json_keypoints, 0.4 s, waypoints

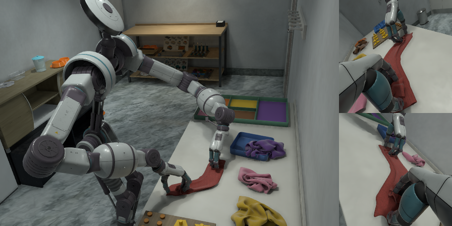R 440 -320 26, 0 0 -100, 90 44 0, 54, tips 21 22 153, 30 95 155, 6 97 154. L 619 -84 27, 0 0 -100, 17 98 0, 52, tips 21 -22 153, 30 -94 155, 6 -95 154. Base. Camera 716 -1452 1024, -21 87 -45, 98 20 -7
{"right": {"points": [439.9, -320.7, 145.9, 406.4, -336.8, 25.9, 473.1, -304.1, 25.9], "thumb": [21.1, 21.6, 153.3], "index": [30.1, 95.0, 154.7], "middle": [5.6, 97.4, 154.3]}, "left": {"points": [618.0, -83.7, 146.5, 624.8, -48.5, 26.5, 612.3, -119.0, 26.5], "thumb": [21.1, -22.1, 153.0], "index": [29.9, -93.8, 154.5], "middle": [5.8, -94.6, 153.9]}, "base": [0.0, 0.0, 0.000]}

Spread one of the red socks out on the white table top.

{"right": {"points": [439.9, -320.6, 150.9, 407.1, -336.4, 31.0, 472.4, -304.4, 30.9], "thumb": [21.2, 21.4, 153.3], "index": [30.1, 94.5, 154.8], "middle": [5.6, 94.4, 154.3]}, "left": {"points": [618.0, -83.7, 151.6, 624.8, -48.3, 31.6, 612.3, -119.3, 31.6], "thumb": [21.2, -21.7, 153.0], "index": [29.9, -94.0, 154.5], "middle": [5.8, -94.8, 153.9]}}
